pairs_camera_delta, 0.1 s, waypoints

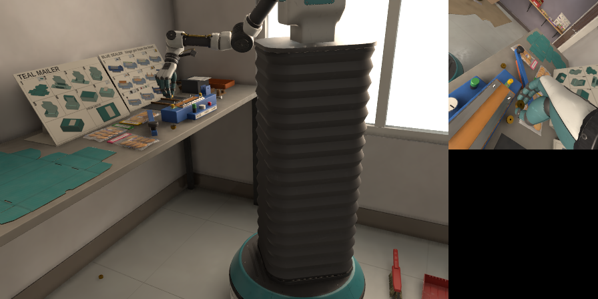R -241 -246 1651, 4 92 38, -40 36 -84, 15, tips 16 31 124, 23 61 125, 6 59 125, -10 43 56, -22 41 51. Base. Camera 1277, -5 -92 -38

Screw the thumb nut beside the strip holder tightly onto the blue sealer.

position x=+15 y=+0 z=-22 rotation rx=-1.1 ry=-21.1 rz=-9.4 grip=-14 thumb thumb_x=+1 thumb_y=+10 thumb_z=-3 index index_x=+0 index_y=-4 index_z=-1 middle middle_x=+0 middle_y=-3 middle_z=-1 ring ring_x=+0 ring_y=+0 ring_z=+0 little little_x=+1 little_y=-1 little_z=+1 | base forward=+0 left=+1 turn_left=+0.0
